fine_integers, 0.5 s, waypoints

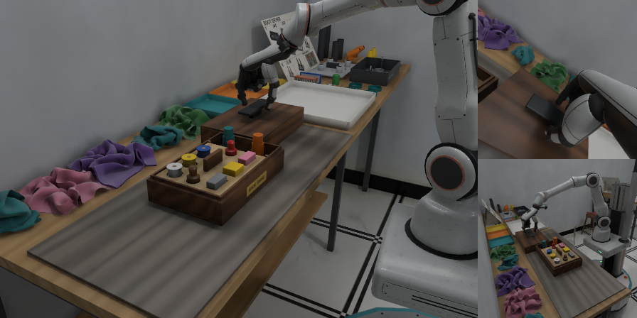R 638 -256 116, 3 0 -100, 100 -7 3, 37, tips 21 26 176, 21 107 178, 9 62 106, -14 57 94, -30 55 85. Camera 150 904 536, 38 -81 -44, -90 -43 1
63805,-25613,11593,22844,21293,274,3676,2071,2626,17632,2122,10704,17809,900,6160,10552,-1400,5704,9360,-2984,5511,8491

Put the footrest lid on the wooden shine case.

63884,-25752,10937,22830,21270,273,3199,2121,3126,17582,2172,10304,17759,896,6153,10507,-1410,5777,9283,-2965,5573,8448
